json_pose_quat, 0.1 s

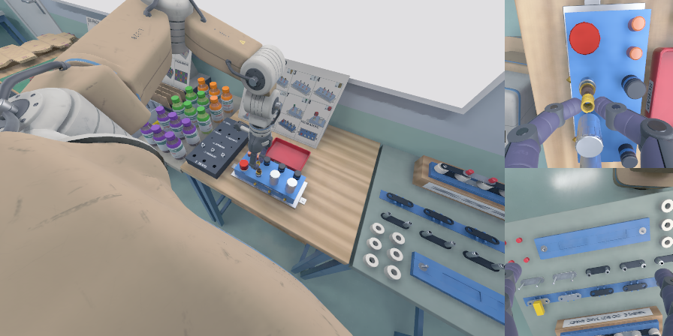R 452 -433 275, 0 0 -100, 0 100 0, 126, tips 0 -74 146, 0 74 147. L 343 286 87, 0 0 -100, 97 23 0, 9, tips 0 12 146, 0 -13 147. Base. Head 44 55. Camera 69 50 574, 41 40 -82, 70 -72 0
{"right": {"position": [0.452, -0.433, 0.275], "rotation": [0.001, 0.000, -1.000, 0.000], "gripper": 0.126, "thumb": [0.000, -0.074, 0.146], "index": [0.000, 0.074, 0.147]}, "left": {"position": [0.343, 0.286, 0.087], "rotation": [0.000, -0.622, -0.783, -0.001], "gripper": 0.009, "thumb": [0.000, 0.012, 0.146], "index": [0.000, -0.013, 0.147]}, "base": [0.000, 0.000, 0.000], "head": [0.769, 0.961]}

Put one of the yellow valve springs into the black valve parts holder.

{"right": {"position": [0.452, -0.432, 0.275]}, "left": {"position": [0.346, 0.307, 0.095], "gripper": 0.000, "thumb": [0.000, 0.008, 0.145], "index": [0.000, -0.008, 0.145]}}
